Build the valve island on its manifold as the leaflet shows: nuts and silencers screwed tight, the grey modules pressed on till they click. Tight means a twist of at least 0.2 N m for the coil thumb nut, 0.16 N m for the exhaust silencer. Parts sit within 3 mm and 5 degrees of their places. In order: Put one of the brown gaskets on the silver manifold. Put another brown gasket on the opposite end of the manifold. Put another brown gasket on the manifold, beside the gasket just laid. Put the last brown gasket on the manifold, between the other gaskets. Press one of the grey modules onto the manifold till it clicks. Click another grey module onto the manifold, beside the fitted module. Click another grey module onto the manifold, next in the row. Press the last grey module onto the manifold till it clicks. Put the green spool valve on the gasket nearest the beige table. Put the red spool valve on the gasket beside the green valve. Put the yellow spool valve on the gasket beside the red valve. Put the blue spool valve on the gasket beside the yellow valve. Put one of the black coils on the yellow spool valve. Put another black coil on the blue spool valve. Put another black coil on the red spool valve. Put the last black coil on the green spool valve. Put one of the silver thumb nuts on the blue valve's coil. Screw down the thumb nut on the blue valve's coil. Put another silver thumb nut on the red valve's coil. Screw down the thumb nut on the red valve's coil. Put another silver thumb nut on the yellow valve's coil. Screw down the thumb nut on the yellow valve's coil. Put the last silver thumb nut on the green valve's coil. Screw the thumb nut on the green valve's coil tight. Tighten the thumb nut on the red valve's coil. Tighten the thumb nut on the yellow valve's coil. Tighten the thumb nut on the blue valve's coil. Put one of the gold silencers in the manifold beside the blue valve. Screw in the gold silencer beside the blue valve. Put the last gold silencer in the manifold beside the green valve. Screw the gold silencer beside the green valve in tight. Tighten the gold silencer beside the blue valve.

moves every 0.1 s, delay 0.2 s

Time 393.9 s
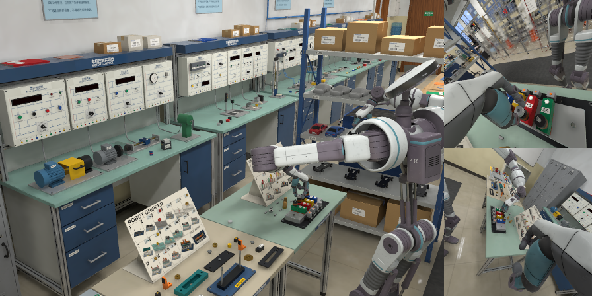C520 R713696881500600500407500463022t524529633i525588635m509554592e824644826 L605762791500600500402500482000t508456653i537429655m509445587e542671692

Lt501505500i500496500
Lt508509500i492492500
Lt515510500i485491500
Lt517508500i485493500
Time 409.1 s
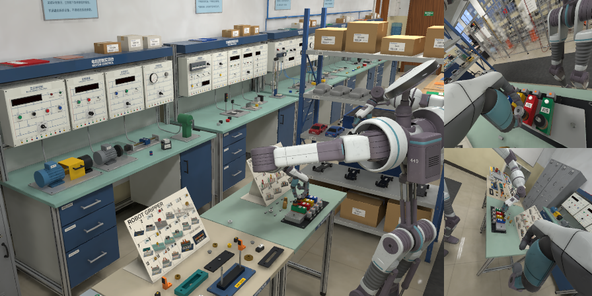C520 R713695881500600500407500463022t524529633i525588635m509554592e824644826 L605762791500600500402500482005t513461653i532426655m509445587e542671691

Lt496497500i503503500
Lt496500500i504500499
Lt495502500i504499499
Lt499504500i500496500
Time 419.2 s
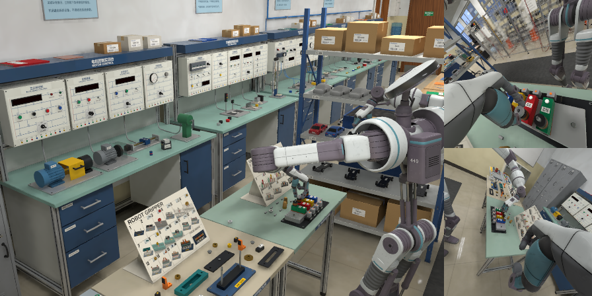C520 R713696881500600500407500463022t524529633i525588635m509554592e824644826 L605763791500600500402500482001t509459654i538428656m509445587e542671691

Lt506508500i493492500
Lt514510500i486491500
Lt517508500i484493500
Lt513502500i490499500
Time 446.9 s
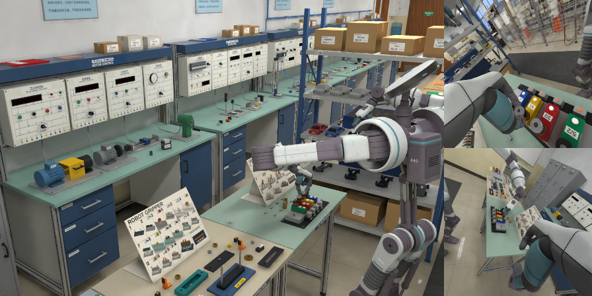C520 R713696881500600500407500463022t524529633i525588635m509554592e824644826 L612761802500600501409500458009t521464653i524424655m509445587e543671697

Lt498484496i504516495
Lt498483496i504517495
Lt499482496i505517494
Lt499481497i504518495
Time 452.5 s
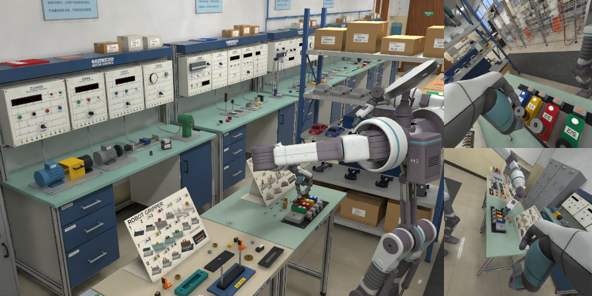C520 R713695881500600500407500463022t524529633i525588635m509554592e824644826 L612762802500600501409500458014t520467653i525420655m509445587e543671697

Lt499484497i503516496
Lt498484497
Lt498484496i504516495
Lt499483496i504516495
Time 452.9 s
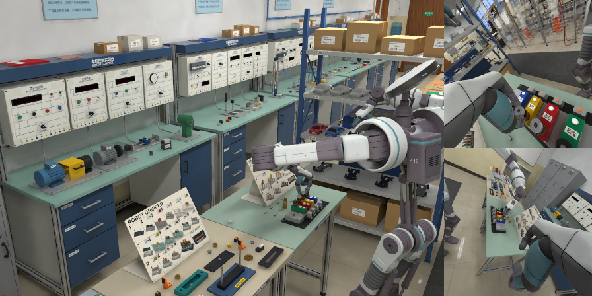C520 R713696881500600500407500463022t524529633i525588635m509554592e824644826 L612761802500600501409500458009t520464653i525424655m509445587e543671697

Lt499482496i504517494
Lt499481497i503517495
Lt501481497i502518495
Lt502481497
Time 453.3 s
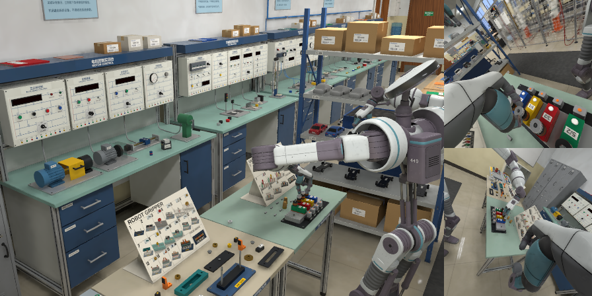C520 R713696881500600500407500463022t524529633i525588635m509554592e824644826 L612762802500600501409500458006t513462653i531426655m509445587e543671697

Li499517495
Lt497498500i503503499
Lt495501500i504500499
Lt495502500i503498499
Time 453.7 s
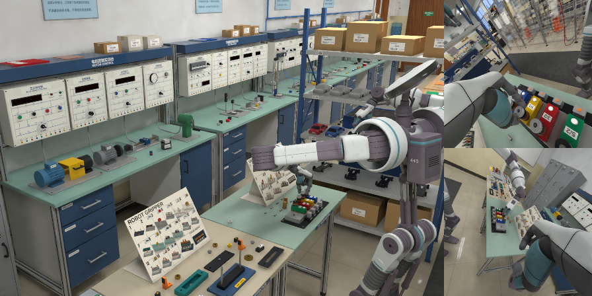C520 R713696881500600500407500463022t524529633i525588635m509554592e824644826 L612761801500600501409500458000t507456653i538431655m509445587e543671697

Lt500505500i499495500
Lt508508500i492492500
Lt515509500i487491500
Lt515507500i486494500
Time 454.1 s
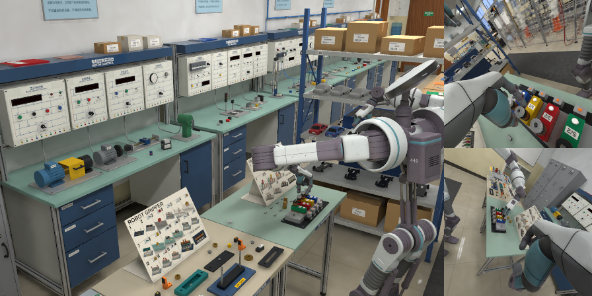C520 R713696881500600500407500463022t524529633i525588635m509554592e824644826 L612762802500600501409500458004t504460653i539427655m509445587e543671697

Lt510500500i491501500
Lt505491498i497510498
Lt503484497i501516497
Lt499484496i502516496
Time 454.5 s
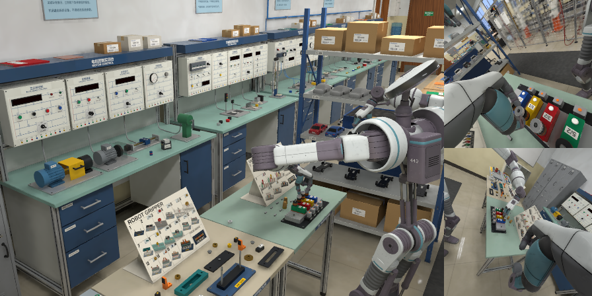C520 R713696881500600500407500463022t524529633i525588635m509554592e824644826 L612762802500600501409500458013t520466653i524421655m509445587e543671697

L500500500i503516496
Lt498484496
Lt498483496i504516495
Lt499482497i505516495
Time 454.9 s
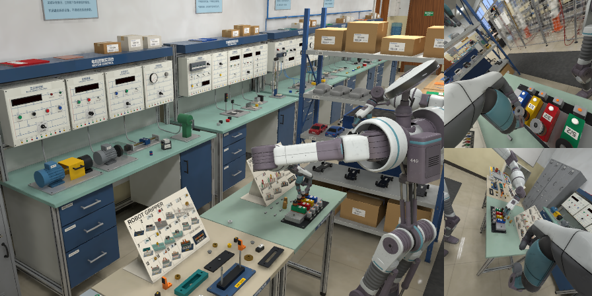C520 R713696881500600500407500463022t524529633i525588635m509554592e824644826 L612762802500600501409500458009t519464653i525424655m509445587e543671697

Lt499481497i504517495
Lt500481497i503517495
Lt502481497i501518495
hold
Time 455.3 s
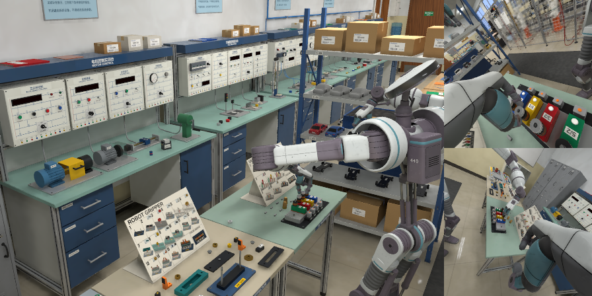C520 R713695881500600500407500463022t524529633i525588635m509554592e824644826 L612761802500600501409500458005t512461653i532426655m509445587e543671697

Lt497497500i503503500
Lt495500500i503501499
Lt495502500i504499499
Lt498504500i501497500
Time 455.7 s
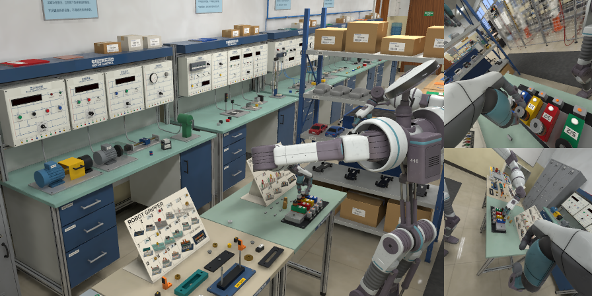C520 R713696881500600500407500463022t524529633i525588635m509554592e824644826 L612761802500600501409500458000t506457653i538430656m509445587e543671697

Lt505507500i495493500
Lt512509500i488491500
Lt516508500i486493500
Lt512503500i489498500
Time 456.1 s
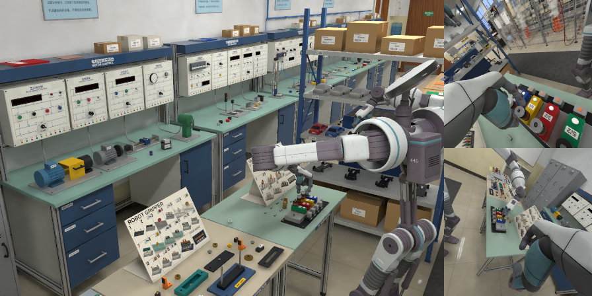C520 R713696881500600500407500463022t524529633i525588635m509554592e824644826 L612762802500600501409500458007t507462653i537425655m509445587e543671697

Lt507495499i495506499
Lt503486497i499514497
Lt503483496i502517496
Lt499484497
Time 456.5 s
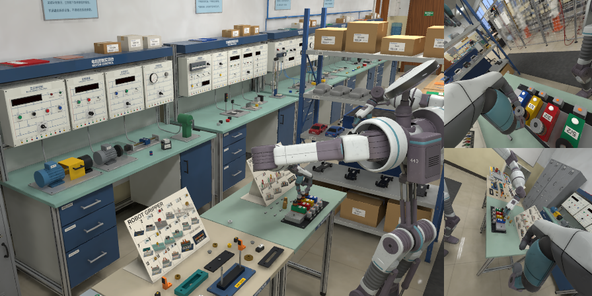C520 R713696881500600500407500463022t524529633i525588635m509554592e824644826 L612762802500600501409500458011t521465653i524423655m509445587e543671697

Lt498484496i503516495
Lt498484496i504516495
Lt498483496i505517495
Lt499482497i505517495
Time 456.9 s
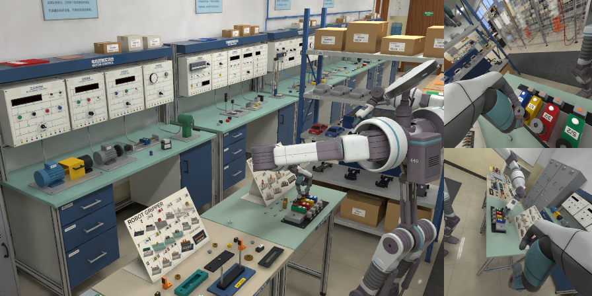C520 R713696881500600500407500463022t524529633i525588635m509554592e824644826 L612762802500600501409500458009t518464653i525424655m509445587e543671697

Lt500481497i504518495
Lt501481497
Lt503482498i499518495
Lt504483498
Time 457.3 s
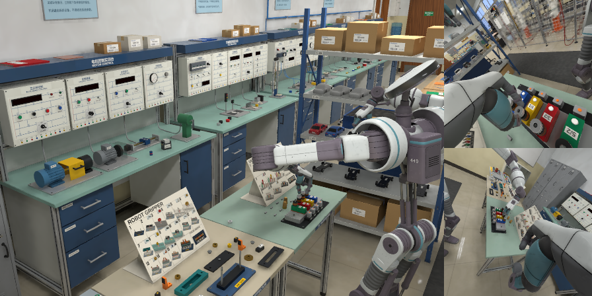C520 R713696881500600500407500463022t524529633i525588635m509554592e824644826 L612762802500600501409500458003t510459653i534428655m509445587e543671697

Lt497499500i503502500
Lt495502500i505499500
Lt496503500i503498499
Lt502506500i498495499
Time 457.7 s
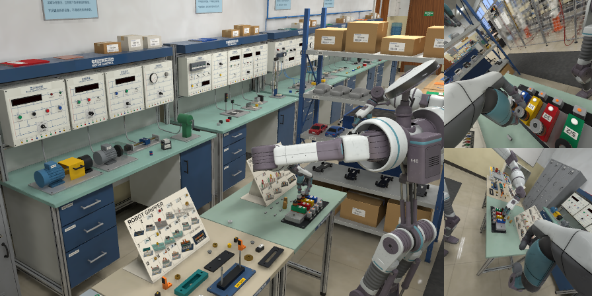C520 R713695881500600500407500463022t524529633i525588635m509554592e824644826 L612761801500600501409500458000t506456653i539430656m509445587e543671697

L500501500t510509500i491492500
Lt515509500i486491500
Lt514506500i487495500
Lt509498499i493503499
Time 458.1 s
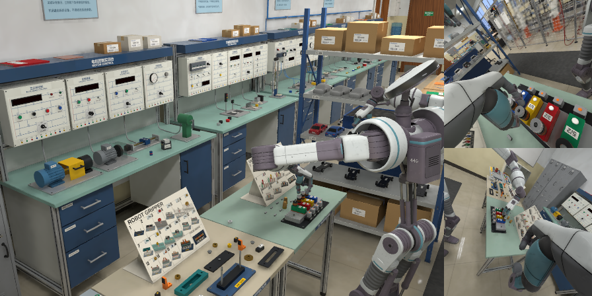C520 R713696881500600500407500463022t524529633i525588635m509554592e824644826 L612762802500600501409500458009t510464654i535423655m509445587e543672697

Lt505489498i498511498
Lt503483496i501516496
Lt499484496i502516496
Lt498484496
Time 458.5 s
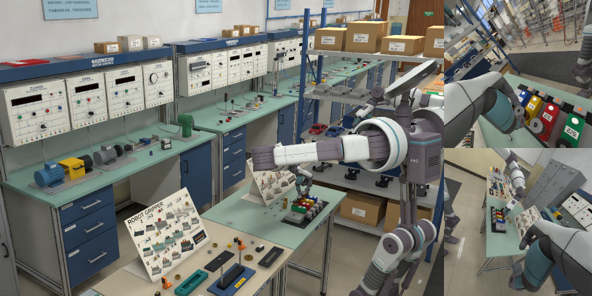C520 R713696881500600500407500463022t524529633i525588635m509554592e824644826 L612762802500600501409500458010t521464653i524424655m509445587e543672697

Lt498484496i504516495
Lt498483496i504516495
Lt498482497i504517495
Lt499481497i503517495
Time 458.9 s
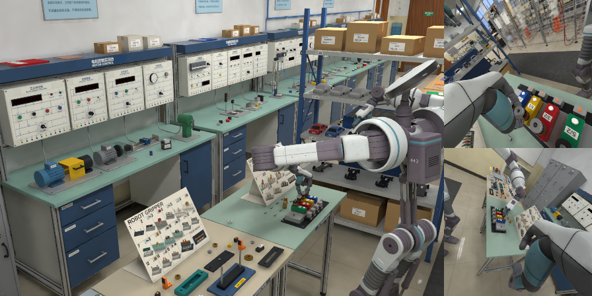C520 R713696881500600500407500463022t524529633i525588635m509554592e824644826 L612762802500600501409500458008t517463653i527424655m509445587e543672697

Lt501481497i503518495
Lt502481497
Li499517495
Lt497498500i503503500
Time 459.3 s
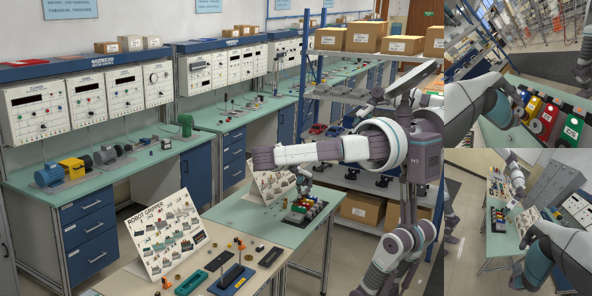C520 R713695881500600500407500463022t524529633i525588635m509554592e824644826 L612762801500600501409500458002t510459653i535428655m509445587e543672697

Lt495500500i504500500
Lt495502500i504499499
Lt499504500i500496499
Lt507508500i494493500
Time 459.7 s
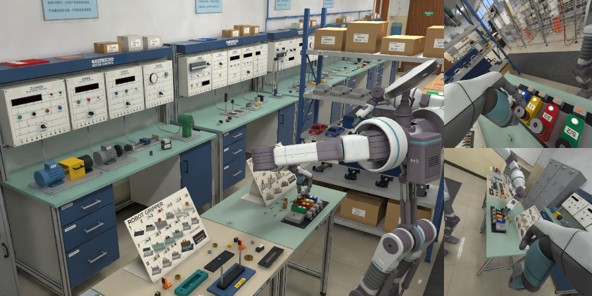C520 R713696881500600500407500463022t524529633i525588635m509554592e824644826 L612762802500600501409500458000t504457653i540430655m509445587e543672697

Lt514509500i488491500
Lt516508500i486493500
Lt511502500i490499500
Lt506493499i496508499
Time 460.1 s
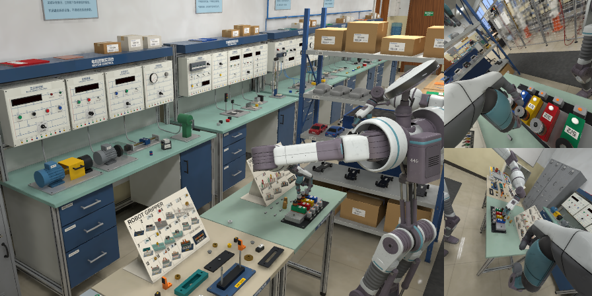C520 R713696881500600500407500463022t524529633i525588635m509554592e824644826 L612762802500600501409500458014t516467653i529420655m509445587e543672697

Lt503485497i500516497
Lt502483496i501516496
Lt498484496i502516495
Li504516495
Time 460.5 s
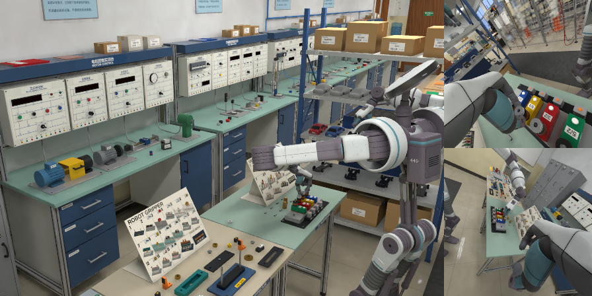C520 R713696881500600500407500463022t524529633i525588635m509554592e824644826 L612762802500600501409500458010t521464653i524424655m509445587e543672697

Lt498483496i505516495
Lt498483496i505517495
Lt499482497i504517495
Lt500481497i503518495
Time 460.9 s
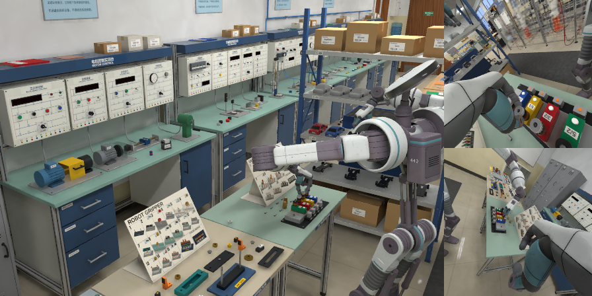C520 R713696881500600500407500463022t524529633i525588635m509554592e824644826 L612762802500600501409500458008t516463653i528424655m509445587e543672697

Lt501481497i501518495
Lt503482498
Lt505483498i497517495
Lt496499500i503501500
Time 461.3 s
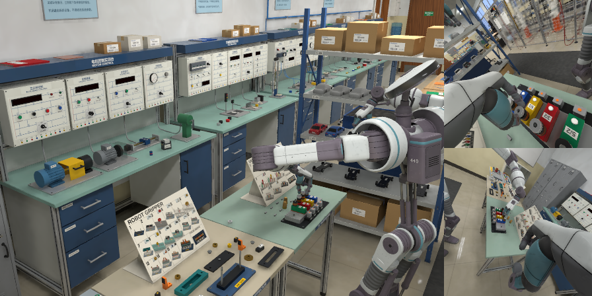C520 R713695881500600500407500463022t524529633i525588635m509554592e824644826 L612762801500600501409500458001t509458653i536429655m509445587e543672697

Lt495502500i505499500
Lt497504500i503497500
Lt503507500i497494499
Lt510509500i489491500
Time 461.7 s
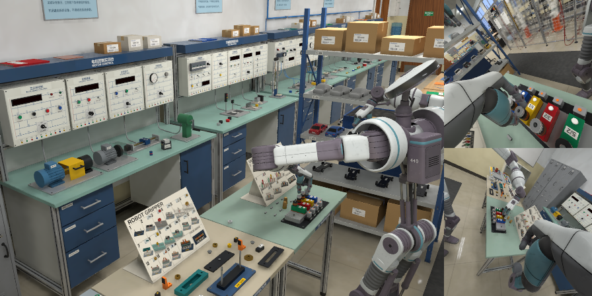C520 R713696881500600500407500463022t524529633i525588635m509554592e824644826 L612762802500600501409500458001t503458653i541429656m509445587e543672697

Lt515509500i485492500
Lt513504500i488496500
Lt508496499i494505499
Lt504487497i499513497
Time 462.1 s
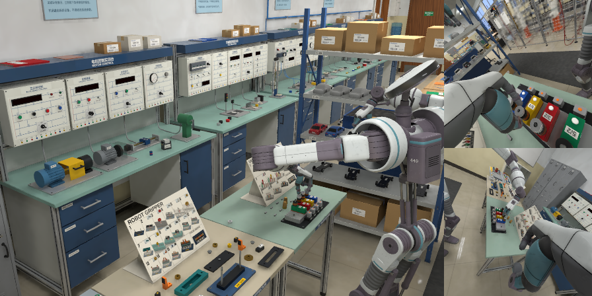C520 R713696881500600500407500463022t524529633i525588635m509554592e824644826 L612762802500600501409500458014t516467654i528420655m509445587e543672697

Lt503483496i501517496
Lt499484496i502516495
hold
Lt498484496i504516495
Lt498483496i505516495
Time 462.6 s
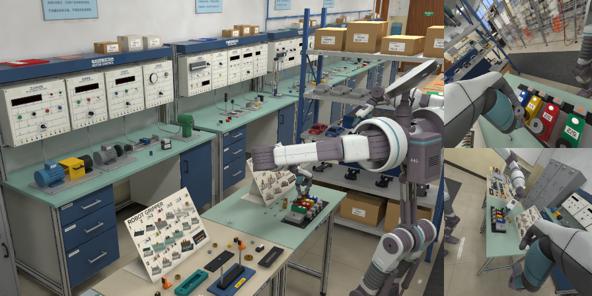C520 R713696881500600500407500463022t524529633i525588635m509554592e824644826 L612762802500600501409500458009t520464653i524424655m509445587e543672697

Lt498482497i505517495
Lt499481497i504517495
Lt500481497i502518495
Lt502481497i500518495
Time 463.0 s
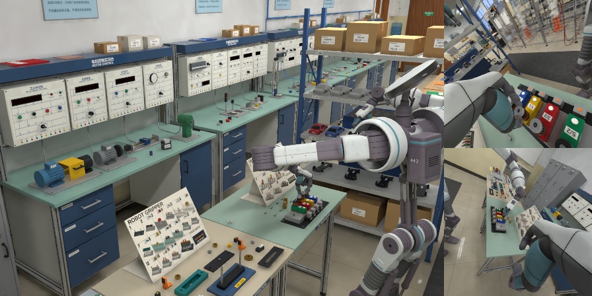C520 R713696881500600500407500463022t524529633i525588635m509554592e824644826 L612762802500600501409500458007t514462653i530425655m509445587e543672697

hold
Lt497498500i503503499
Lt496501500i505500499
Lt496502500i505499499
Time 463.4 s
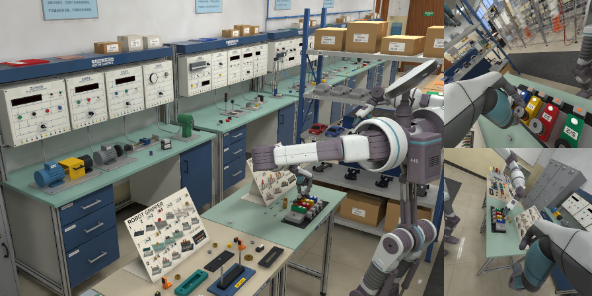C520 R713695881500600500407500463022t524529633i525588635m509554592e824644826 L612762801500600500409500458000t507457653i536430656m509445587e543672697

Lt500505500i499496500
Lt508509500i492492500
Lt514510500i486491500
Lt515507500i486494500
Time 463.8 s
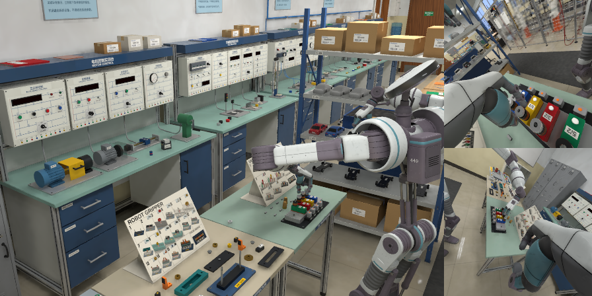C520 R713696881500600500407500463022t524529633i525588635m509554592e824644826 L612762802500600501409500458002t503459653i541428655m509445587e543672697

Lt510500500i491501500
Lt505490498i497510498
Lt503484497i501516497
Lt499484497i502517496
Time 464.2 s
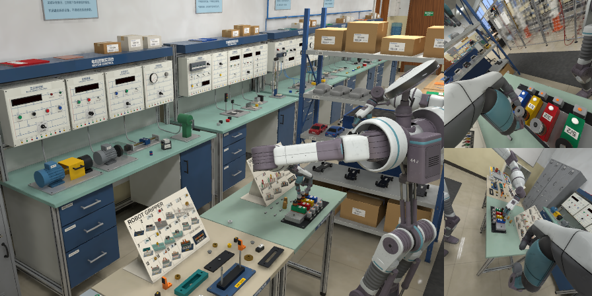C520 R713696881500600500407500463022t524529633i525588635m509554592e824644826 L612762802500600501409500458013t521466653i524421655m509445587e543672697

Li503516496
Lt498484496i504516495
Lt498483496
Lt498482496i504517495
